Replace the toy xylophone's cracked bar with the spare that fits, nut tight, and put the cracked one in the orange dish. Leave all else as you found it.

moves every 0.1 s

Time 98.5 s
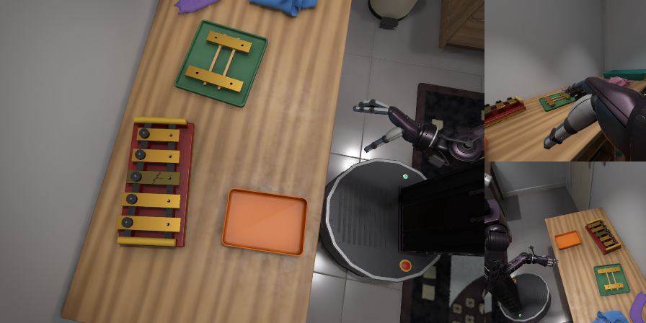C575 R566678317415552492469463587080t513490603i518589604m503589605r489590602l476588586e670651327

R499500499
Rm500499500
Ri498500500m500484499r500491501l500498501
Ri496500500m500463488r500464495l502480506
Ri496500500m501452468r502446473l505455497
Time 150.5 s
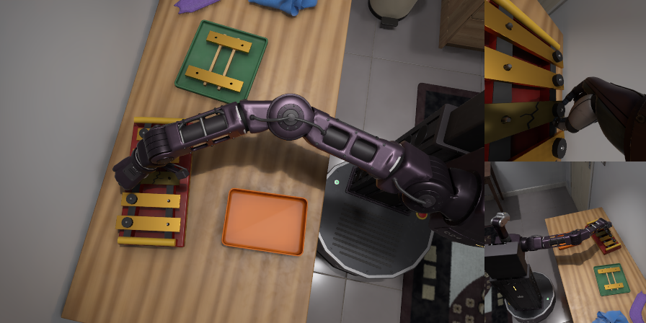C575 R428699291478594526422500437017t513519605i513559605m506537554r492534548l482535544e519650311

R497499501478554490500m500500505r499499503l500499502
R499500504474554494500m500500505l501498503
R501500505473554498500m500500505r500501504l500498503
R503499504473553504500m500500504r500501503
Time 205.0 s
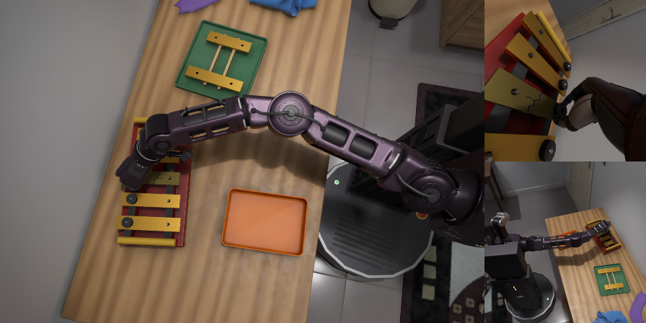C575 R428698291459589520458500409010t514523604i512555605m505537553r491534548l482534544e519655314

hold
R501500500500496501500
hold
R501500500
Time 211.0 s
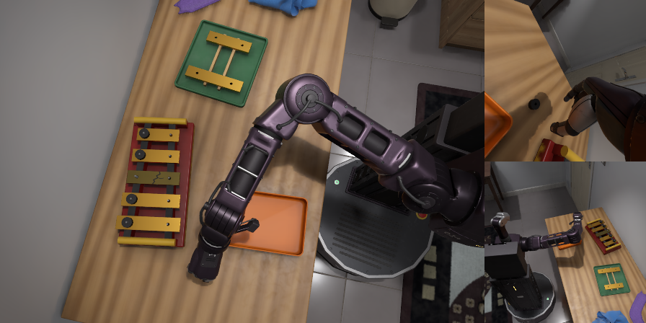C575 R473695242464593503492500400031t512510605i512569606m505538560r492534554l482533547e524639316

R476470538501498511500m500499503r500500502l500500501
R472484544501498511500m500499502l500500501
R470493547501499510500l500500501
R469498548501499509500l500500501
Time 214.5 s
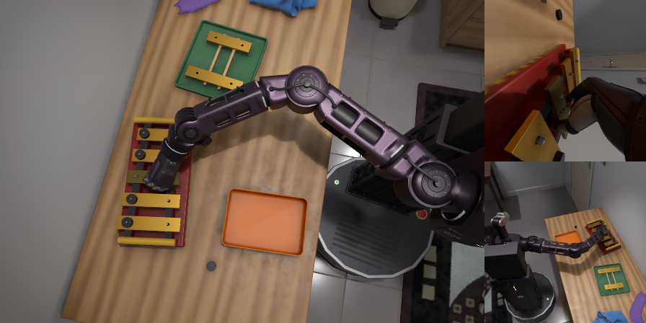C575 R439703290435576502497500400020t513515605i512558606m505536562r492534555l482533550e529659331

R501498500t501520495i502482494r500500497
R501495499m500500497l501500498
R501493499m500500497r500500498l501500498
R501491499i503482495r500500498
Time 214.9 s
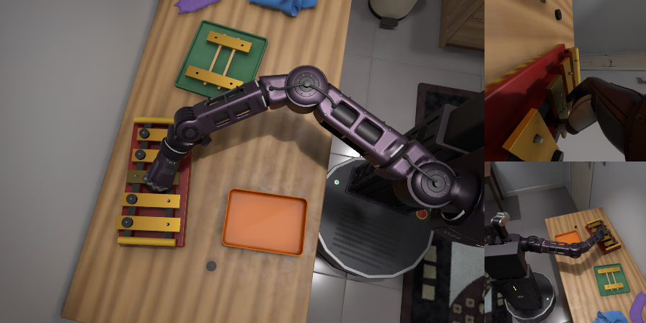C575 R439702290435576502497500400018t513517604i512558605m505537558r492534552l483533547e529659331

R502491499m500500497r500500498l500500498
R502491499
R501491499t501518496i503482495m500500498r500500498l500500498
R501491499
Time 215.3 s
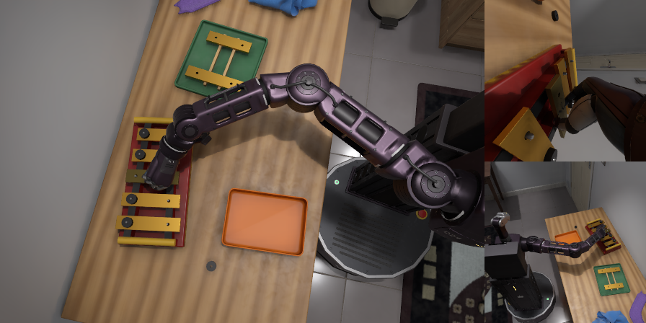C575 R439699290435576502497500400014t513519604i513556605m505537555r492534550l483533545e530657331

R501490499i502482494m500501498r500500498l500501499
R502488499
R501484499
R501481500
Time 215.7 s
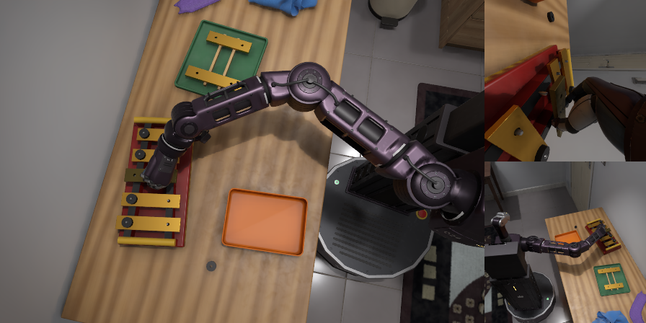C575 R439696290435576502497500400017t513518605i512557606m505537553r492534548l482534544e530656331

R501483500t500519495r500501499l500501499
hold
hold
hold
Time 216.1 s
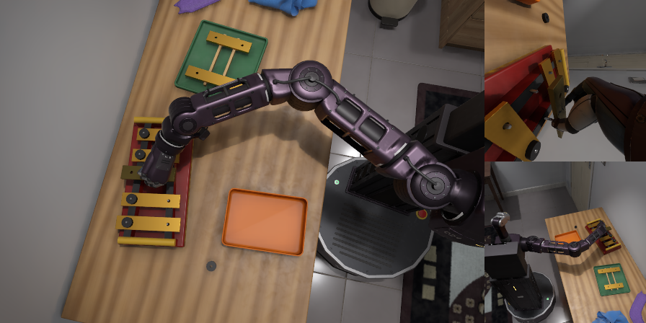C575 R439691291435576502497500400018t514517605i512557606m505538553r492535548l482535543e530655331

Rt499520495r499501499
R502498498
hold
R501498496 B500500498
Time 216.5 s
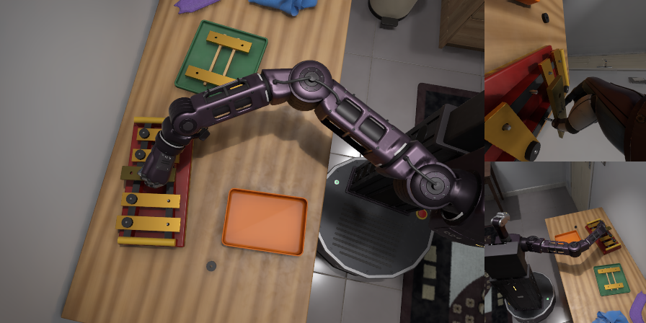C575 R439691290435576502497500400018t513517605i512557606m505538553r491536547l482535543e530655331

R501499494500499501500 B500500496
R501499490500498501500 B500500494
R501499487500498500500 B500500492
R501498485500498500500 B500500490
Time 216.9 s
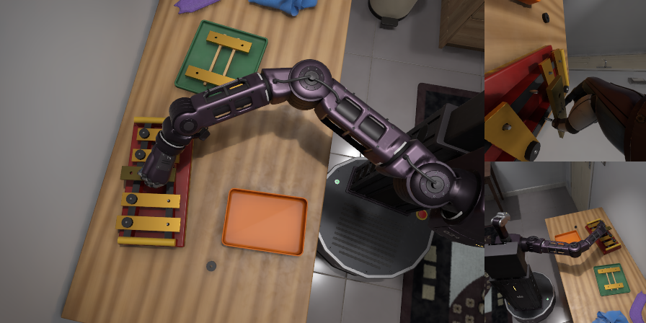C575 R439692290434575501497500400018t513517605i512557606m505538553r491536547l482535543e530655332

R501498483500498500500 B500500489
R501498480500497500500 B500500487
R500499477500496500500 B500500485
R500499475500496500500 B500500483
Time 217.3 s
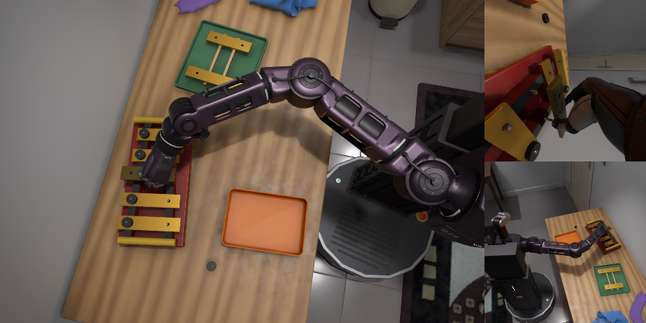C575 R439692290435576501498500400018t513517605i512557606m505538553r491536547l482535543e529655333

R500498474500496500500 B500500482
R501498471500496500500 B500500480
R501498469500496501500 B500500479
R501499468500495501500 B500500479
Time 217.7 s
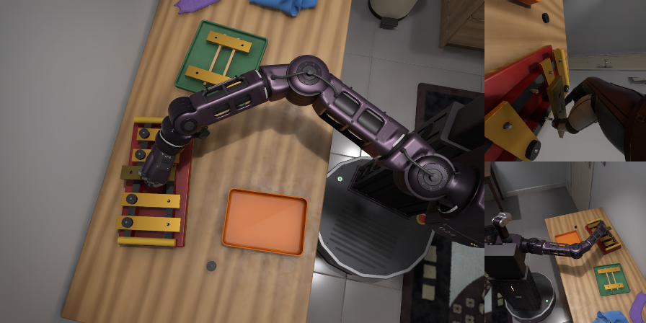C575 R439691291435576502497500400018t513517605i512557606m505538553r491536547l482535543e529656335

R501498466500495500500 B500500478
R500498465500495500500 B500500476
R500498464500495500500 B500500476
R500499465500495500500 B500500476
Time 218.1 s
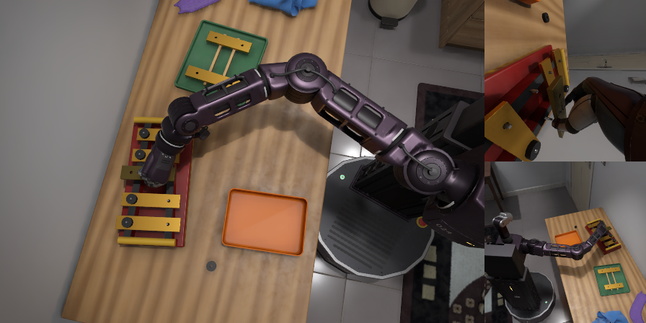C575 R439691291435576502497500400018t513517605i512557606m505538553r491536547l482535543e528657337

R501498464500495500500 B500500475
R501498464500494501500 B500500475
R501498464500494501500t498520495 B500500475
R500499464500495500500 B500500476
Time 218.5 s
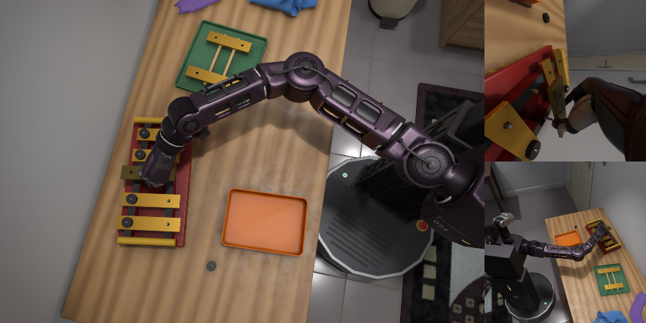C575 R439691291434575502497500400018t513517605i512557606m505538553r491536547l482535543e528659339

R500499465500495500500 B500500476
R501498466500495500500 B500500477
R501498468500495501500 B500500478
R501498469500495500500t502520495 B500500479
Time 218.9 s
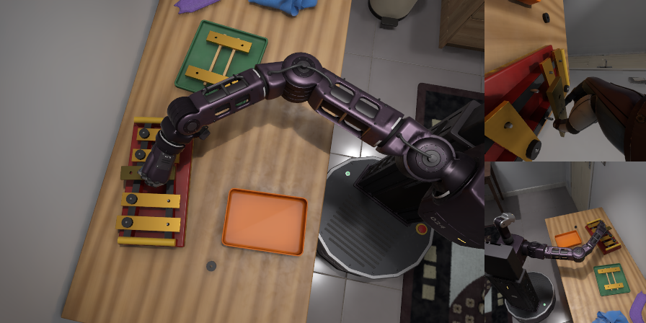C575 R439692291435576502497500400018t510517605i512557606m505538553r491536547l482535543e527662340

R500498470500496500500 B500500480
R500498471500496500500 B500500481
R501498473500496501500 B500500482
R501498476500496501500 B500500484
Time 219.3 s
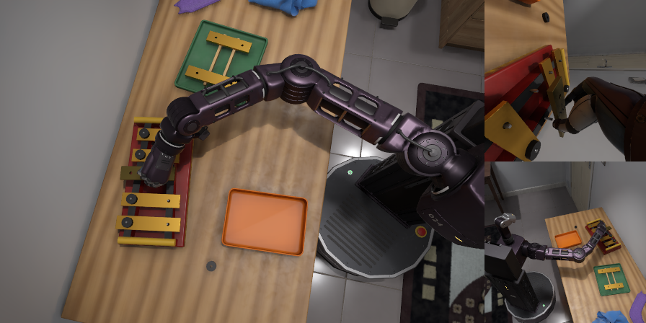C575 R439691291435576502497500400018t511517605i512557606m505538553r491536547l482535543e526664340

R501498479500497500500 B500500486
R501499481500497500500 B500500487
R501499484 B500500488
R501498487500498500500 B500500491
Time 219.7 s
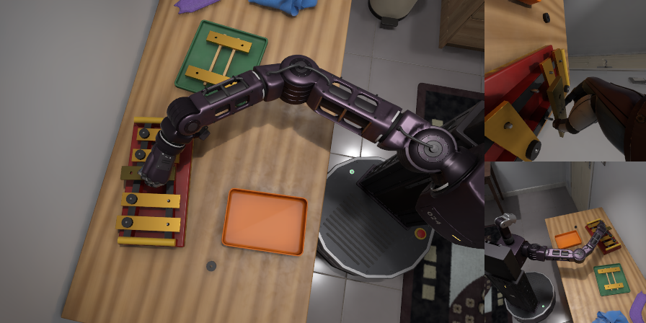C575 R439692291435576502497500400018t511517605i512557606m505538553r491536547l482535543e526665341

R501497489 B500500493
R501498492500499500500 B500500495
R501499495 B500500497
hold
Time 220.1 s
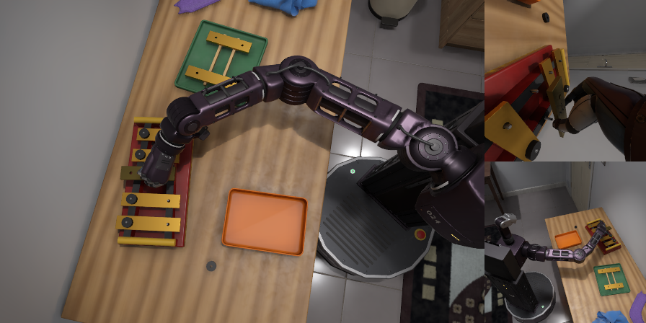C575 R439692291435576502497500400018t511517605i512557606m505538553r491536547l482535543e526665340

R502498499
hold
hold
hold
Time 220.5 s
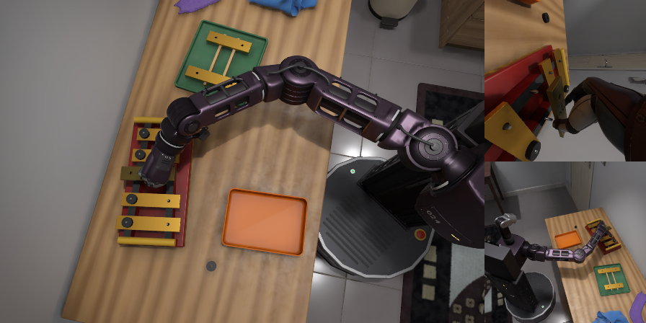C575 R439691291435576502497500400018t511517605i512557606m505538553r491536547l482535543e526665340

R508492497500499500500
R516487494500497500500
R530485489500493500500
R542488485500490500500
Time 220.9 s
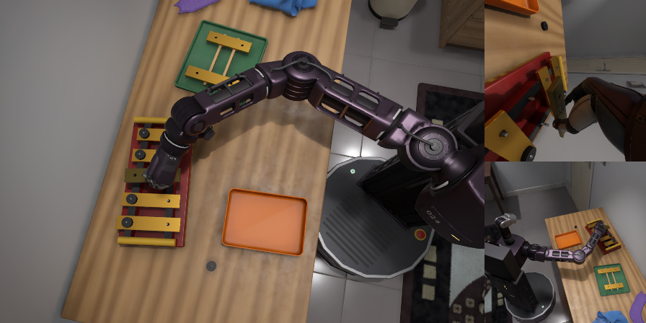C575 R444688288435576499501500400018t511517605i512557606m505538553r491536547l482535543e528664343

R550492482500488500500
R553496480500488500500
R554498480500489500500
R554499479500489499500
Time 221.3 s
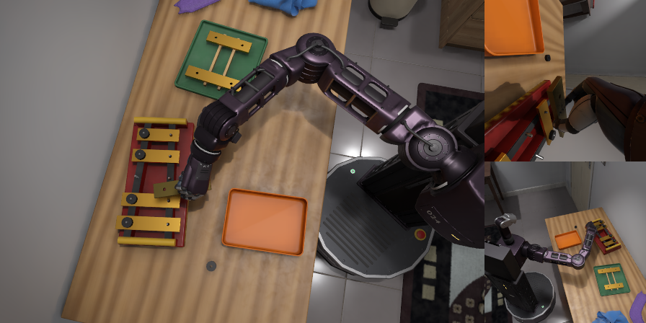C575 R464686281435575490516500401018t511517605i512557606m505538553r491536547l482535543e535661353

R554499479500489499500
R554500479500489499500t502520495
R554501479500489500500
R553504480499488500500
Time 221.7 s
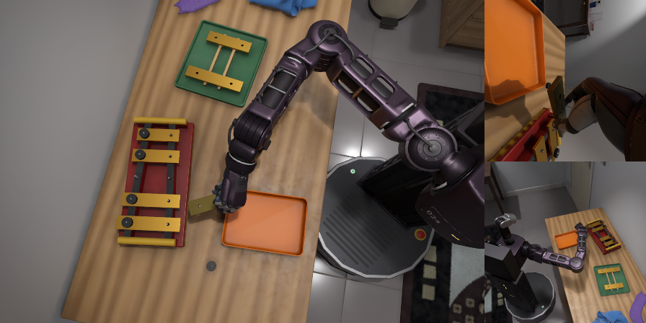C575 R485687273437575481530501405018t512516605i512557606m505538553r491536547l482535543e540658358

R551513480499487499500
R546523482500486499500
R535534486500487499500
R523540491500488500500
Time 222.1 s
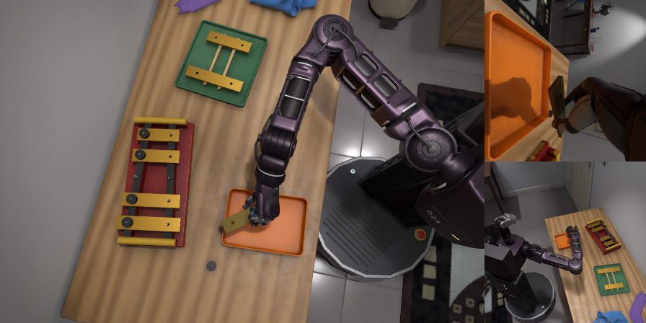C575 R501693267441575471544500410018t513516605i512557606m505538553r491536547l482535543e543657360

R512536496500492500500
R505525498500495500500
R502512499
hold
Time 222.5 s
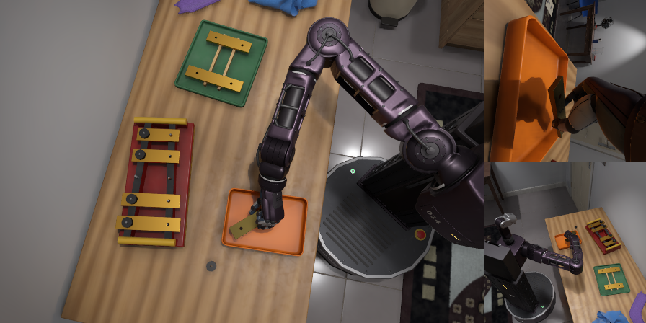C575 R505706266444575465553500415018t513516605i512557606m505538553r491536547l482535543e542658359

hold
hold
R501500499
R501502499
R501505499
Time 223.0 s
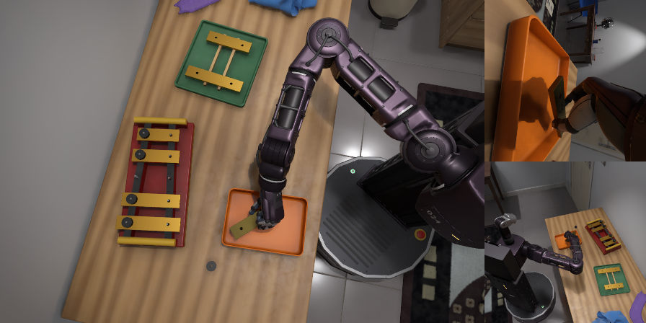C575 R505707266444575465553500415018t513516605i512557606m505538553r491536547l482535543e541658359

R501505499
R501505499
R501505500
R501506500
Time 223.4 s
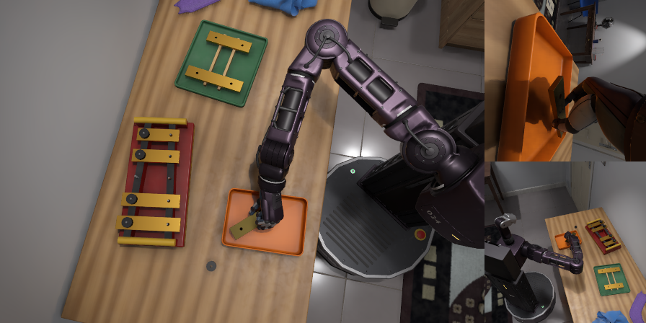C575 R505709266444575465553500415018t513516605i512557606m505538553r491536547l482535543e541658358

R501505499
R501505499
R501505499
R502505499
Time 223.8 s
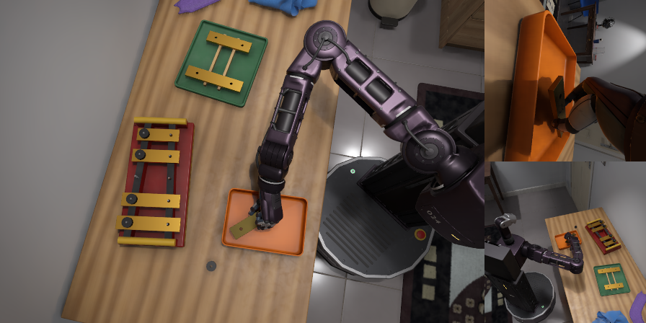C575 R505712266444575465553500415018t513516605i512557606m505538553r491536547l482535543e540659358

R502505499
R501504499
R501504499
R501504500
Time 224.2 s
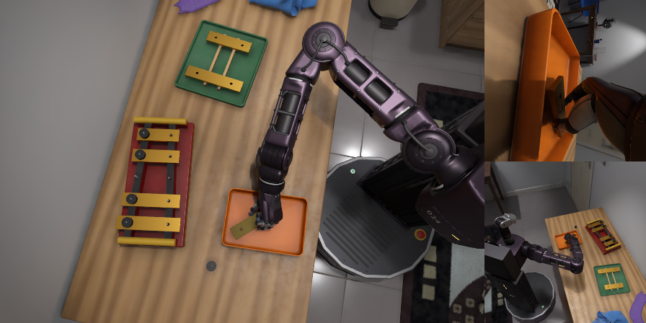C575 R505714266444575465553500415018t513516605i512557606m505538553r491536547l482535543e540659357

R501505500t499521495
R501505500
R501505499
R501504499
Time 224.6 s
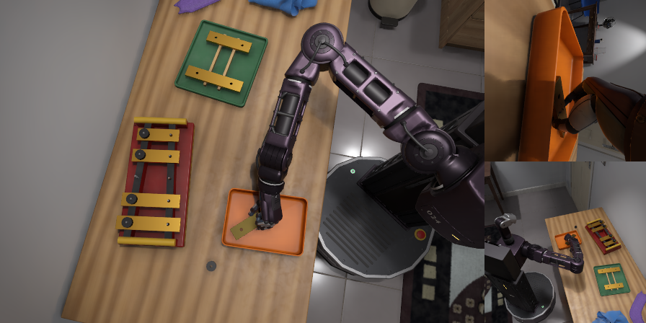C575 R505716266445576465553500415018t512516605i512557606m505538553r491536547l482535543e540659357

R501504499
R501505499
R501499499500500500500
hold
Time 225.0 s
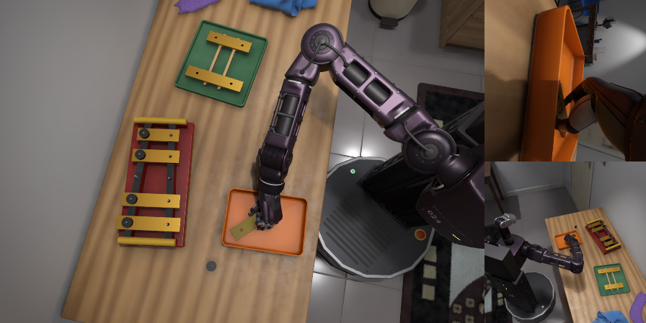C575 R505717266444575465553499415018t511516605i512557606m505538553r491536547l482535543e539660357

hold
R501499499501500500500t502521494i503482494
hold
hold
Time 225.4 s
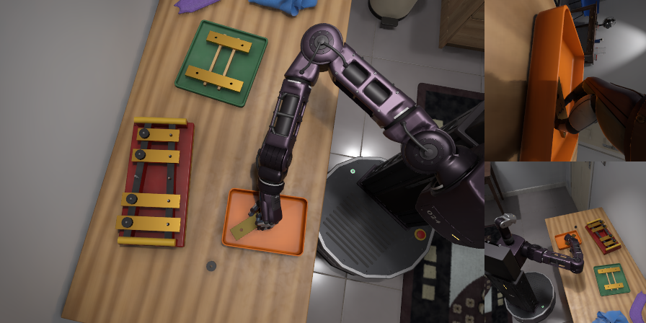C575 R505717266444575465553500415018t511516605i512557606m505538553r491536547l482535543e539660357

R501499499501500499500t501519496i503483495
R501500499502500498500t500508499i501492499
R501500499502500497500t500499500i500501500
R501498499502500497500t500497500i500503500
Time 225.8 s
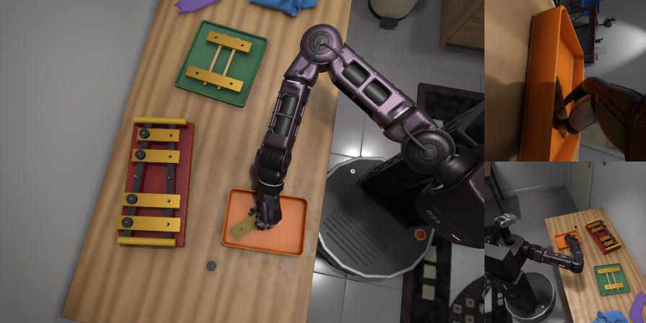C575 R505717266446577466553500415020t512515605i512558606m505538553r491536547l482535543e539660357

R501491499t500496500i500505500
R500482499t500490499i500513499m500499503r500499502l500499502
R500474499500501500500t500493500i500510500m500500505r500498505l500498505
R501469501500502500500t501497500m500500505r500500504l500499504
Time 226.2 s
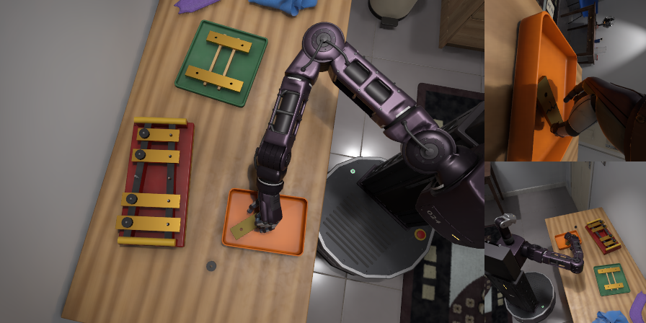C575 R505711266447578467553500415032t512508604i512569605m505537555r491535549l482534545e540659357

R500460506500505501500t501501500i501501500m500500505r500500502
R499455514500508501500m500500504r500500502l500500501
R497458526500511501500m500499504l500500501
R496465538500512501500t500501500m500500502r500500503
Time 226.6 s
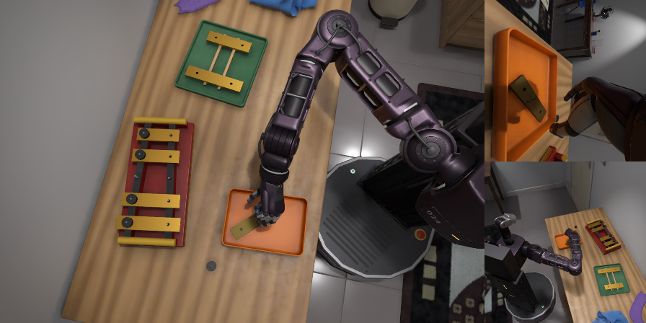C575 R505695271444578473544501410032t513508604i513570605m505537561r491534552l481533547e546654362

R494477548500512501500l501500501
R493488553500510501500l501500501
R492496555500509501500r500500501l501500501
R493499555500509501500l500500501
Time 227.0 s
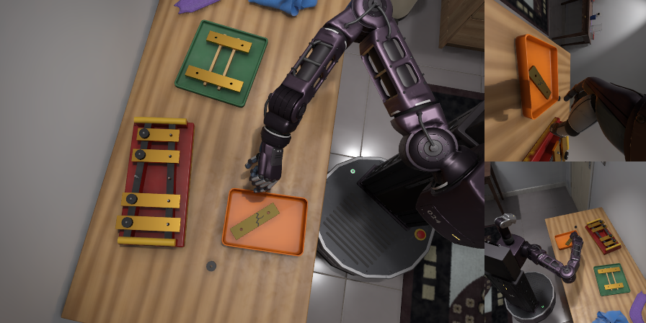C575 R502689292439577481531501405032t513509604i513570605m505537562r491535554l482533549e563649371

R493500556500509501500l500500501
R493500555500509501500r500499501
R492500555500509501500
R492500555501509500500
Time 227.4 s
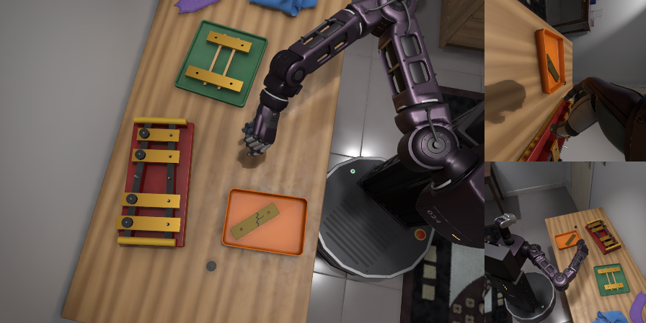C575 R498688315436576488519500402032t513509604i513570605m505537562r491534556l482533550e577652376

R492500555501509500500
R492500555501509501500
R492500555501509501500
R492500555501509501500
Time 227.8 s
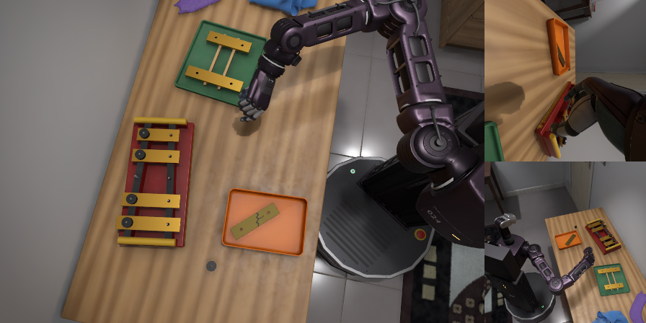C575 R495689337434575496507501400032t513509604i513570605m505537562r491534556l482533550e584657377

R492500554500509501500
R492500554500510501500
R492499555501510501500
R492499555501509500500
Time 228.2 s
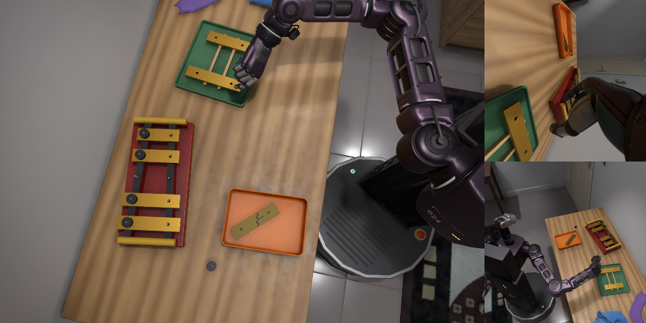C575 R491689359433574504495500400032t513509604i513570605m505537562r491534556l482533550e585660378

R492500554501509501500
R492501554501510501500e486501499
R492503554501511501500e485501498
R492507553501511501500e481504497
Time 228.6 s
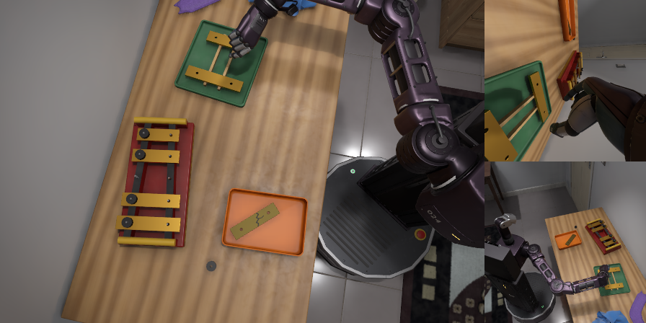C575 R488689382434574512482500402032t513509604i513570605m505537562r491534556l482533550e581661377

R492517546500511501500e480509496
R493525537501510501500
R495526522501508501500
R498521509501505500500
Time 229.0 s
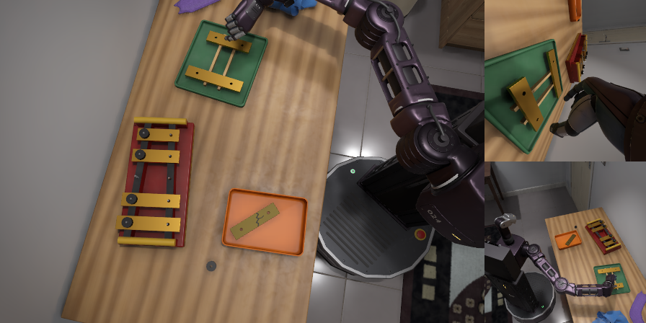C575 R485698398434573520470499405032t513509604i513570605m505537562r491534556l482533550e575666376

R500512502501503500500
hold
hold
hold
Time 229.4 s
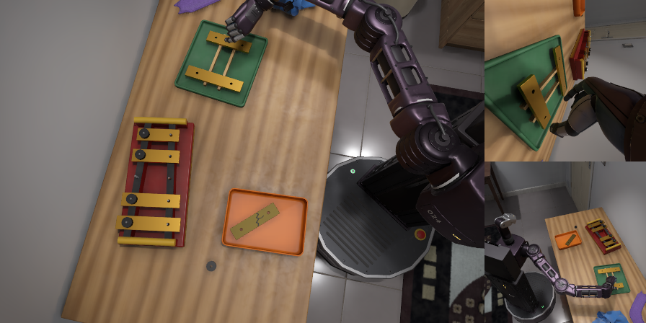C575 R485701399435573522468500405032t513509604i513570605m505537562r491534556l482533550e575667376

R498510498
R496520497500499500500
R495525497
R496524497
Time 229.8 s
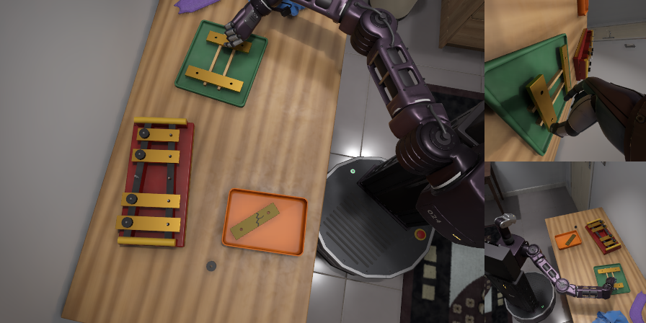C575 R484707398435573522468500405032t513509604i513570605m505537562r491534556l482533550e573671375

R498521498
R500518498
R501511498
hold
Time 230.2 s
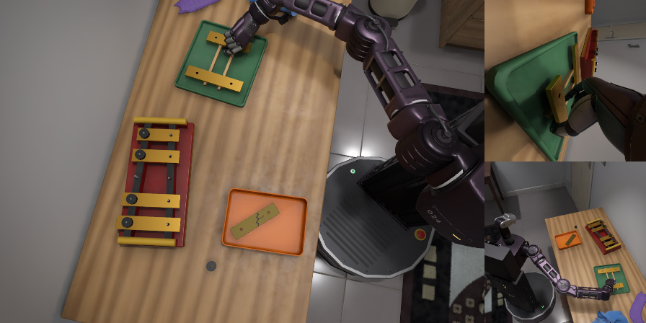C575 R484715398435573522468500405032t513509604i513570605m505537562r491534556l482533550e572675374

hold
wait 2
Rt500505500i500495500
hold
Rt500505500i500495500
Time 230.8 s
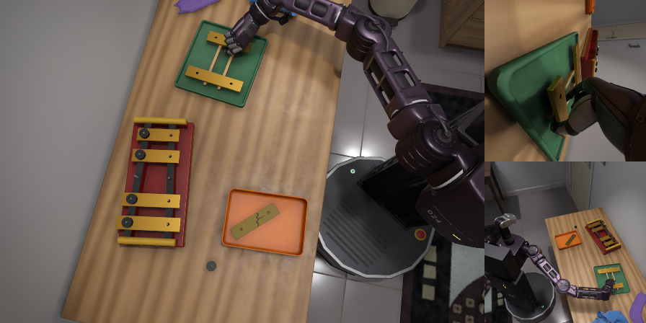C575 R484715398435573522468500405027t513512604i513566605m505537562r491534556l482533550e572675374

Rt500504500i500495500
Rt500504500i500495500
Rt500504500i500495500
Rt500499500i500495500
